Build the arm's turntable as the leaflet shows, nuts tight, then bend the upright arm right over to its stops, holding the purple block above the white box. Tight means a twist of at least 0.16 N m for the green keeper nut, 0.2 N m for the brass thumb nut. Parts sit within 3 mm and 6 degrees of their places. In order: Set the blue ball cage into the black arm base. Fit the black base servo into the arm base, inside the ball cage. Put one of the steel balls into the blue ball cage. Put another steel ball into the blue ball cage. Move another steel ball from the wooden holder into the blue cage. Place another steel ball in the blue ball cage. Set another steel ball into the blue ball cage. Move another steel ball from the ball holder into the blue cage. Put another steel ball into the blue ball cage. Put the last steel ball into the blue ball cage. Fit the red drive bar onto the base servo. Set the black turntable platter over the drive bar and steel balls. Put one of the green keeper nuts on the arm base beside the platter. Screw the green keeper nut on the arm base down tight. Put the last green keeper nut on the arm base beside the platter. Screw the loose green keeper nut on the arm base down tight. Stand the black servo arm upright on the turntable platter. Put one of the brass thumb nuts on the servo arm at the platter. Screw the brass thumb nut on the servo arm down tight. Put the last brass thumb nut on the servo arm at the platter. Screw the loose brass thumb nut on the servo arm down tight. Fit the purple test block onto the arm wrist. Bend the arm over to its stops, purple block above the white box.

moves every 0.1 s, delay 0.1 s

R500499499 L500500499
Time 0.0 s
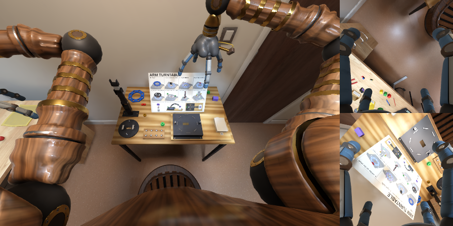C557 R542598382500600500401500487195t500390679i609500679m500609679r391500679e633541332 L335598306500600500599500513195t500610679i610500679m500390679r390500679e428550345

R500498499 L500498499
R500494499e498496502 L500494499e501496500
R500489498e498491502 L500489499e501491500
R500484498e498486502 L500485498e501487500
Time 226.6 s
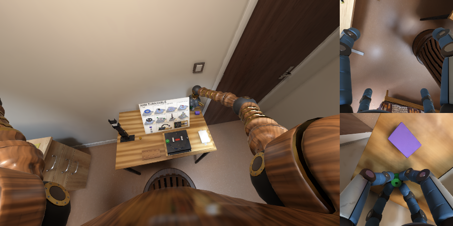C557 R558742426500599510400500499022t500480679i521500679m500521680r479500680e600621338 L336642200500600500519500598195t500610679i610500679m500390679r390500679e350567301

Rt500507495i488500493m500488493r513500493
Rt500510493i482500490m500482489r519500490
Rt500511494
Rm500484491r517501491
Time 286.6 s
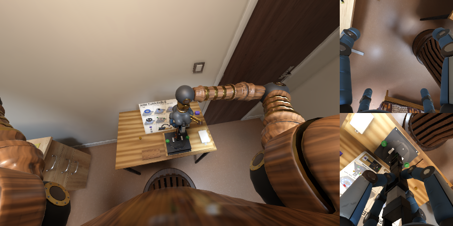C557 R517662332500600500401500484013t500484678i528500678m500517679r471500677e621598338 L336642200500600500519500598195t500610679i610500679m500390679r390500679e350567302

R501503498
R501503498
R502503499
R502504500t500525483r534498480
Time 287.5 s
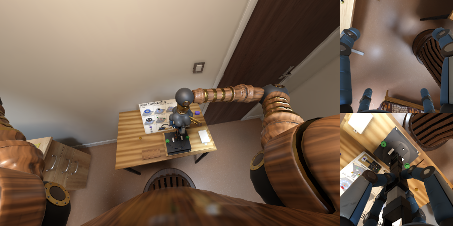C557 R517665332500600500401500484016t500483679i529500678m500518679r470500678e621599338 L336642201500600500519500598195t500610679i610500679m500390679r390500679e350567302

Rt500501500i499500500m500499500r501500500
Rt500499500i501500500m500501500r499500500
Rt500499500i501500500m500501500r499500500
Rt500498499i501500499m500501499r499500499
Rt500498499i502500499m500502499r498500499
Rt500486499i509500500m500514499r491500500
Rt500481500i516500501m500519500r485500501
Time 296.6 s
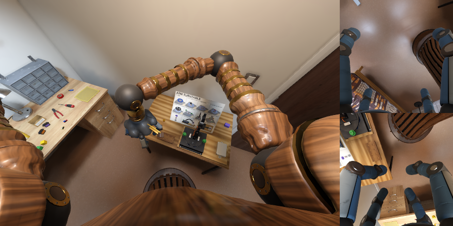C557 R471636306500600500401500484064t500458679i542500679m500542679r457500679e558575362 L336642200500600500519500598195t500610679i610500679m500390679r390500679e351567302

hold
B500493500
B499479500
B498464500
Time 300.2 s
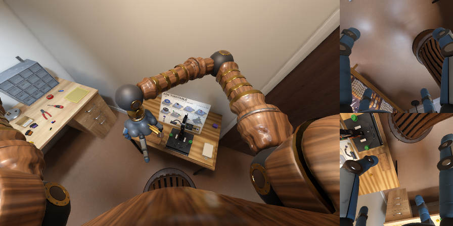C557 R471636306500600500401500484117t500444686i619500677m500580686r380500674e558575362 L336642200500600500519500598195t500610679i610500679m500390679r390500679e351567302

Rt500530488i484500507m500483500r516500506
Rt500529486i484500506m500483499r516500505
Rt500523488i483500505m500483499r516500505
Rt500519490i483500505m500484498r517500504
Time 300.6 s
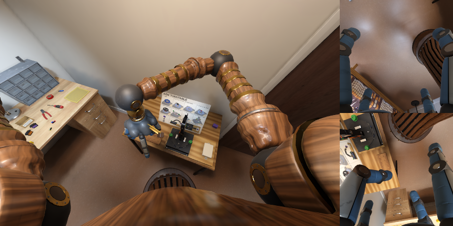C557 R471636306500600500401500484064t500479673i601500685m500562686r397500681e558575362 L336642200500600500519500598195t500610679i610500679m500390679r390500679e351567302

Rt500517490i483500504m500484497r517500503
Rt500516490i483500503m500484496r517500502
Rt500515490i485500502m500484495r517500501
R502499499t500514490i489500501m500485495r517500501
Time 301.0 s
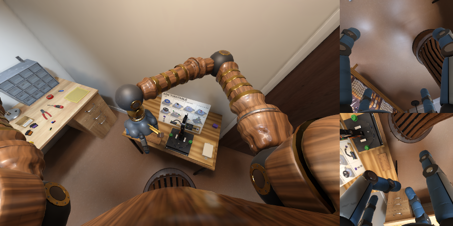C557 R471636306500600500401500484014t500505658i577500691m500539682r420500685e558575362 L336642200500600500519500598195t500610679i610500679m500390679r390500679e351567302

Rt500515483i490500500m500485494r517500500
Rt500516481i491500500m500485494r517500499
R502500499t500515481i491500500m500486493r516500498
Rt500510484i492500499m500486492r516500498
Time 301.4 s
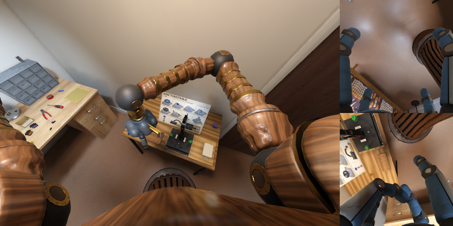C557 R471636306500600500401500484000t500526638i565500691m500521675r441500685e558575362 L336642200500600500519500598195t500610679i610500679m500390679r390500679e351567302

R502499499t500506489i493500499m500487492r516500497
R507494504500503500500t500503492i494500499m500487491r516500496
R513490510501506501500t500502494i493500499m500488491r515500496
R524490520501511501500i493500499m500488490r512500497
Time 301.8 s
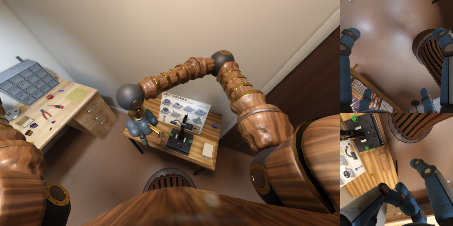C557 R472635307500600500401500485000t500533625i557500691m500509668r458500682e559575362 L336642200500600500519500598195t500610679i610500679m500390679r390500679e351567302

R534492529501516501500t500501497i494500499m500488490
R541494535502519502500t500501499i495500499m500489490
R544496538502520502500i496500498m500489490e565498488
R545498539502521502500i497500498m500489490e564499483
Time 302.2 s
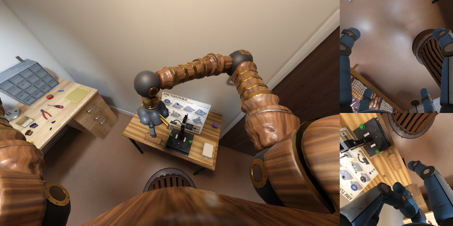C557 R487631321497600502401497511000t500533622i548500689m500501660r470500679e588574359 L336642200500600500519500598195t500610679i610500679m500390679r390500679e351567302

R544499539502521502500i497500498m500490490e562502479
R544501538502521502500i495500498m500490491e559506475
R544502538502520502500i494500498e557506472
R545504537502518502500t500501499i494500498e552505470
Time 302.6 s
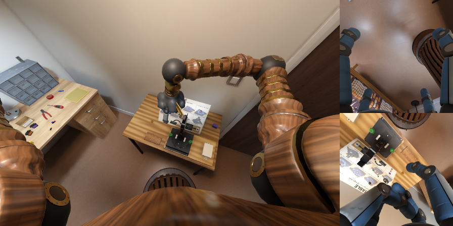C557 R506632339495600506410493542000t500533621i543500686m500499656r470500679e615576348 L336642200500600500519500598195t500610679i610500679m500390679r390500679e350567301

R546507535502516503500i495500498e550509466
R547510533503514503500i496500498e548511463
R549513530503511503500i496500498
R550518527504507503500t500502501i496500497m500491494
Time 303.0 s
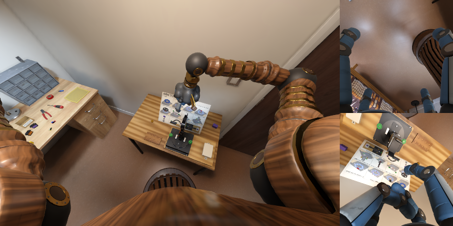C557 R523634353492599509421488560000t500532620i537500684m500498655r470500679e631579335 L336642200500600500519500598195t500610679i610500679m500390679r390500679e350567301

R550522524504504503500i496500497
R550526520505500503500i496500497e536516450
R550530516505497502500i497500497m500491493
R548532512506494501500
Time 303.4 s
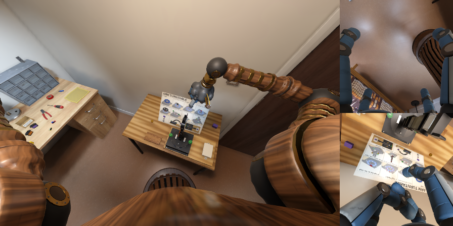C557 R544644364487598515426481564000t500533620i532500681m500498656r470500679e649587314 L335642200500600500519500598195t500610679i610500679m500390679r390500679e350567301

R546534508507491501500t500501500i499500499
R545537505507488500500t500501499e520514449
R545539503507486500500e517510450
R543541501508485499500t500502500e514509452
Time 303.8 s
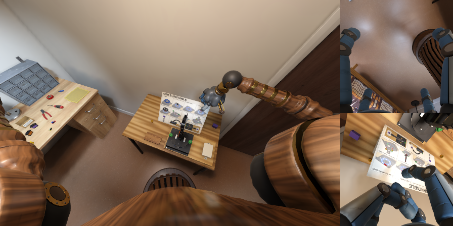C557 R567662369483596522417474549000t500532620i530500679m500497655r470500679e661595286 L335641201500600500519500598195t500610679i610500679m500390679r390500679e350567302

R542543501509484499500t500502501m500491493e510509455
R540544503509486499500t500502502
R539545505508488500500
R535546508507492501500
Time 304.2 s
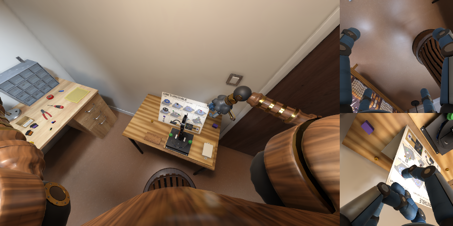C557 R585681371478593529408470526000t500533619i530500679m500497655r470500679e664600268 L335642201500600500519500598195t500610679i610500679m500390679r390500679e350567302

R531545513507496502500
R523544518506500503500t500501500
R517542522504505505500
R508538526502510507500
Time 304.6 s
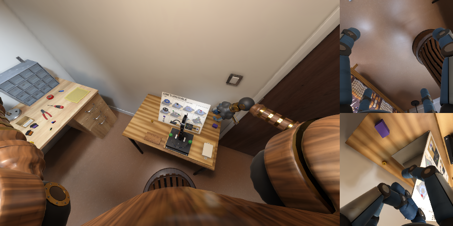C557 R596698377473590535408465519000t500533620i530500679m500497655r470500679e662607264 L335642201500600500519500598195t500610679i610500679m500390679r390500679e350567302

R500534529500514509500m500491493
R492532535498520512500t500502502m500491493
R487532540496524514500e471539525
R484531539495524514500
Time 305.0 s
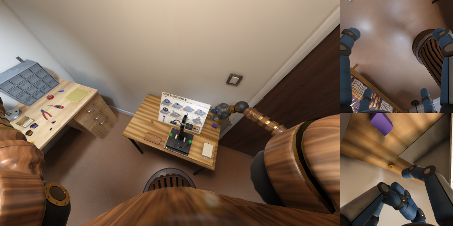C557 R596716393468585541423451541000t500533619i530500679m500496654r470500679e650626272 L335641201500600500519500598195t500610679i610500679m500390679r390500679e350567302

R485529536495523513500t500501503
R488524528497518510500
R491517518498512507500t500501501
R495508508t500501500
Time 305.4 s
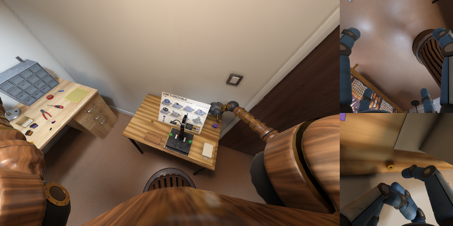C557 R592727406466583544445444562000t500533619i530500679m500496654r470500679e641635279 L335641201500600500519500598195t500610679i610500679m500390679r390500679e350567302

R498501503500503501500
R499499500t500501501m500491492
Rt500502502
R500500499t500502503
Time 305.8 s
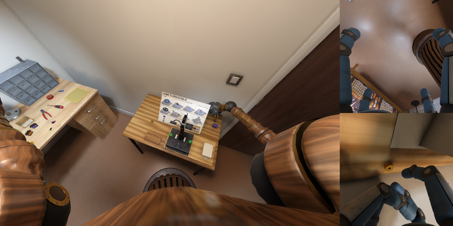C557 R590729408466582546451443566000t500533618i530500679m500495653r470500679e638638280 L335641201500600500519500598195t500610679i610500679m500390679r390500679e350567302

R500506500
R500514501501500500500
R499520501
R500524500t500501501e490506508
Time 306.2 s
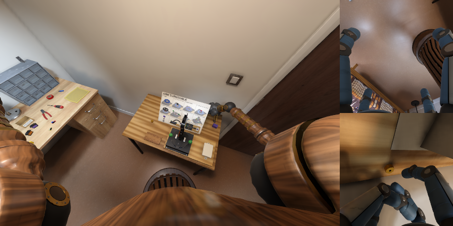C557 R590733409466582546451443566000t500533619i530500679m500496653r470500679e637639281 L335641201500600500519500598195t500610679i610500679m500390679r390500679e350567302

R500521499
R501514499
R500506499
Rt500501502
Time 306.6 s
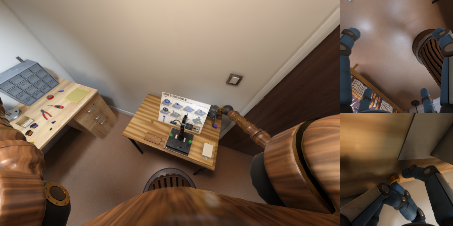C557 R590742409466582546451442565000t500533618i530500679m500495653r470500679e633641283 L335642201500600500519500598195t500610679i610500679m500390679r390500679e350567302

R500499499t500501503
Rt500501504
hold
hold
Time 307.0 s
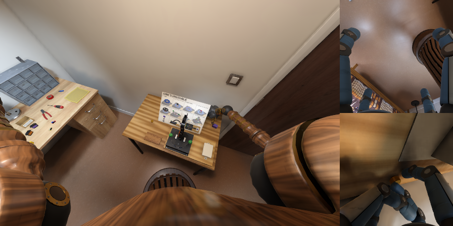C557 R590742409466582546451442566000t500533619i530500679m500495653r470500679e633642283 L335642201500600500519500598195t500610679i610500679m500390679r390500679e350567302

Rt500501501
R499499499
hold
Rt500501502
hold
Rt500501503
Rt500501504i493500500r507500500
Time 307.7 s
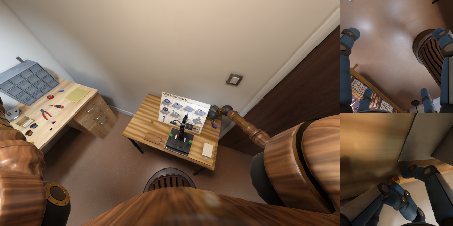C557 R590742409466582546451442566000t500533618i530500679m500495653r470500679e633642283 L335642201500600500519500598195t500610679i610500679m500390679r390500679e350567302

hold
Ri493500500r507500500
Rt500501501i493500500r507500500
Ri493500500r507500500
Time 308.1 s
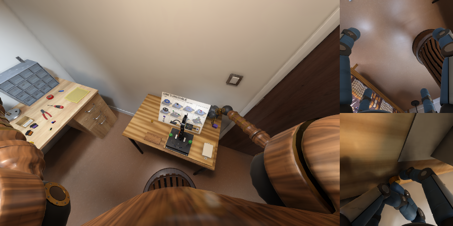C557 R590742409466582546451442566000t500533618i523500679m500495653r477500679e633642283 L335642201500600500519500598195t500610679i610500679m500390679r390500679e350567302

Ri493500499r507500499
Rt500501502i492500498r508501498
Rt500501503i491501498r510501497
Rm500492493
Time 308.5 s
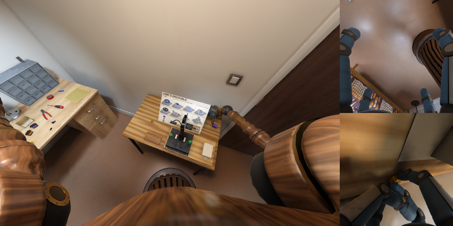C557 R590742409466582546451442565000t500533618i519500681m500495653r480501681e633642283 L335642201500600500519500598195t500610679i610500679m500390679r390500679e350567302

Rt500501504i490500496
hold
hold
R501494499
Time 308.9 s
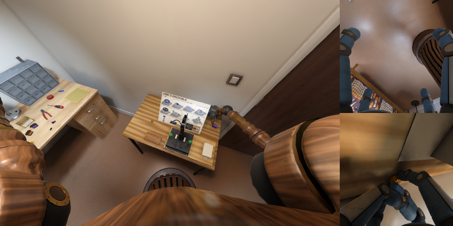C557 R590742409466582546451442565000t500533618i519501681m500495652r480501682e633642283 L335642201500600500519500598195t500610679i610500679m500390679r390500679e350567302

R501488497500499499500
R503484488499498497500
R505481477498496496500
R507475465497494494500
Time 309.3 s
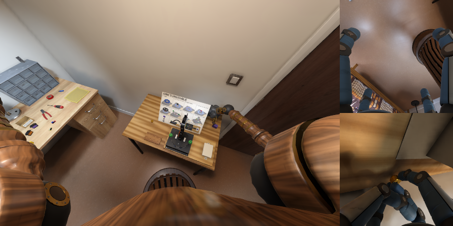C557 R591737405467583545448445565000t500533618i519500681m500495652r480501682e636640280 L335642200500600500519500598195t500610679i610500679m500390679r390500679e350567301

R507471456495494492500e527478477
R506468453492496492500
R503466454489499493500
R500464456487504494500
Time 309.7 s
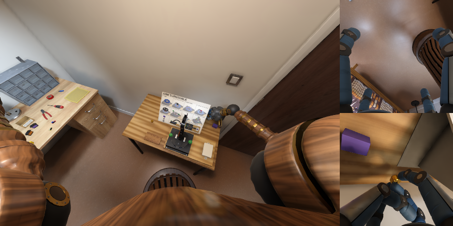C557 R593722384476591534438459567000t500533618i519500681m500495652r480501682e648629268 L335641201500600500519500598195t500610679i610500679m500390679r390500679e350567302

R497464459485508494500
R492469458484509493500
R486475456484508492500
R478487455487505493500
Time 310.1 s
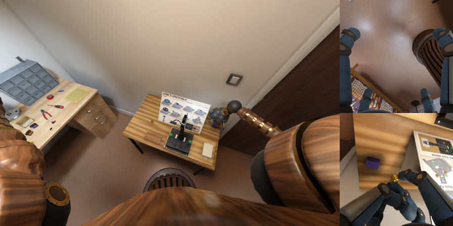C557 R591709365489598516444480581000t500533618i519500681m500495652r480501682e653623267 L335641201500600500519500598195t500610679i610500679m500390679r390500679e350567302

R472499455489501493500e498499513
R470508457491498494500e495503515
R471512461492496495500
R476512469494496497500
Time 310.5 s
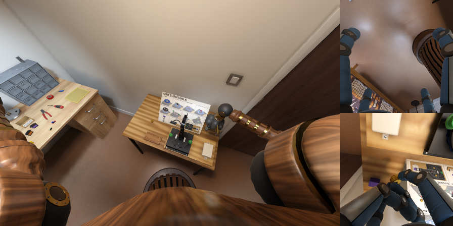C557 R580711349497600505443494582000t500533618i519500681m500495652r480501682e653623269 L335641201500600500519500598195t500610679i610500679m500390679r390500679e350567302

R484509479496497498500
R492504489
hold
R501500499499500500500
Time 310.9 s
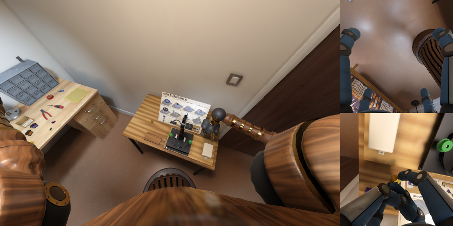C557 R574714341500600501440499580000t500533618i519500681m500495652r480501682e651626272 L335641201500600500519500598195t500610679i610500679m500390679r390500679e350567302

hold
B500500499
B497504492
B493513480
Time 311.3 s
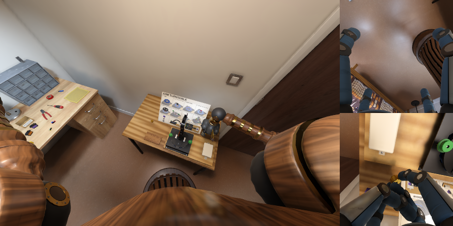C557 R574714341500600500440500580000t500533618i519500681m500495652r480501682e650626272 L335641201500600500519500598195t500610679i610500679m500390679r390500679e350567302

L500500498 B488523465
B483531453
B480539443
B478544435
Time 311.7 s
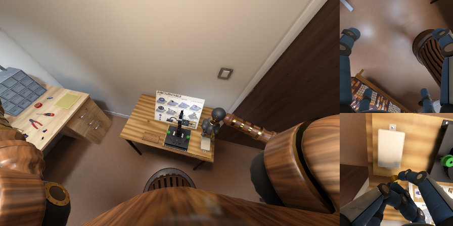C557 R574714341500600500440500580000t500533618i519500681m500495652r480501682e650626276 L335641200500600500519500598195t500610679i610500679m500390679r390500679e349567299

B477547429
B476549427
B477548428
B478545432
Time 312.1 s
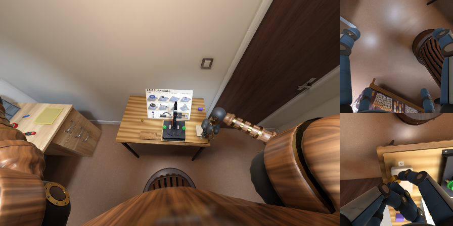C557 R574714341500600500440500580000t500533618i519500681m500495652r480501682e651626279 L335641201500600500519500598195t500610679i610500679m500390679r390500679e350567300

B480540439
B483533449
B487525461
B491517475
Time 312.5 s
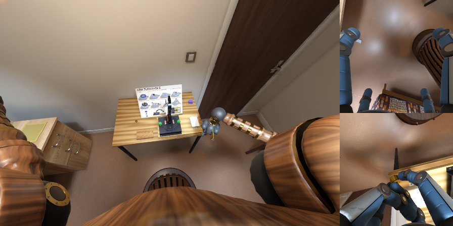C557 R575714342500600500440500580000t500533618i519500681m500495652r480501682e652626276 L336642201501600500519500598195t500610679i610500679m500390679r390500679e351567302

B496507489
hold
hold
hold
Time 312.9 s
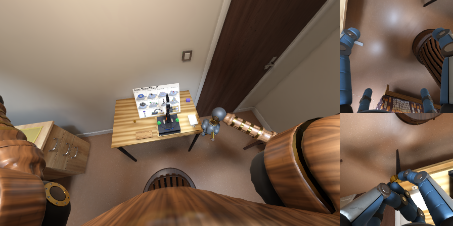C557 R575714341500600500440500580000t500533618i519500681m500495652r480501682e650626272 L336641201500600500519500598195t500610679i610500679m500390679r390500679e350567302

hold
hold
hold
hold
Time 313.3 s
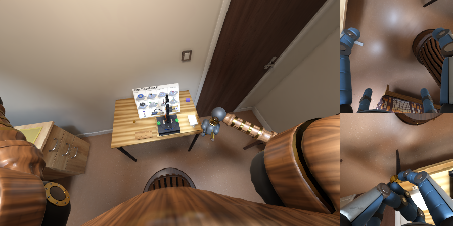C557 R574714341500600500440500580000t500533618i519500681m500495652r480501682e651626272 L335641201500600500519500598195t500610679i610500679m500390679r390500679e350567302

hold
hold
R491498502501499502500
R480497504503497504500
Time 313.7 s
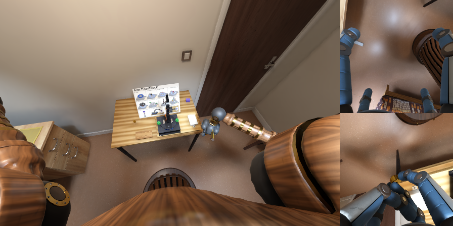C557 R573714342499600501439499580000t500533618i519500681m500495652r480501682e650626273 L335641201500600500519500598195t500610679i610500679m500390679r390500679e350567302

R467495507505495507500
R456494510507494509500
R448493512508493510500
R445493513509493511500
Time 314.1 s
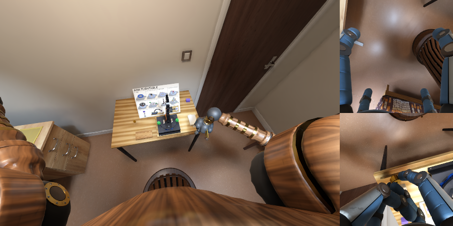C557 R554711347487599509434485573000t500534617i519500681m500495652r480501682e645632276 L335641201500600500519500598195t500610679i610500679m500390679r390500679e350567302

R444493514509493511500
R445493514510492511500
R445494513511492511500
R444495513511493511500
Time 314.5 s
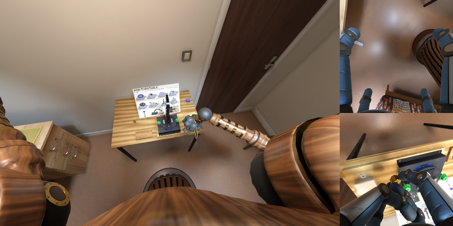C557 R532709352472594518430467563000t500533618i519500681m500495652r480501682e639638280 L335641201500600500519500598195t500610679i610500679m500390679r390500679e350567302

R444497513511494511500
R447500513511494510500
R456505511510495508500
R467509508508496506500
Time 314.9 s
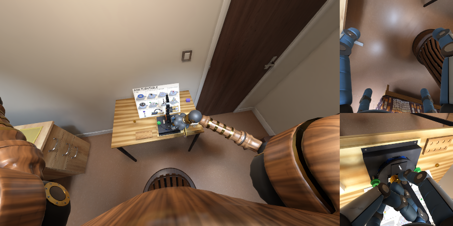C557 R508708359457586528430449550000t500534617i519500681m500495652r480501682e628646284 L336641201500600500519500598195t500610679i610500679m500390679r390500679e350567302

R483515503505498504500e488511495
R495517500e494508493
R501511499e498503495
Re499501498
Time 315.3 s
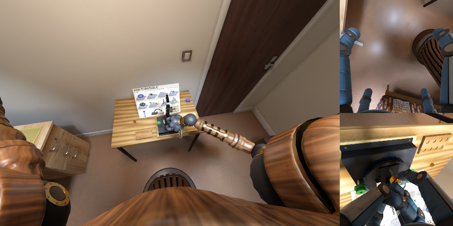C557 R500715360453582531431443546000t500533618i519500681m500495652r480501682e622651284 L336641201500600500519500598195t500610679i610500679m500390679r390500679e351567302

hold
R501500499
hold
hold
R500501500
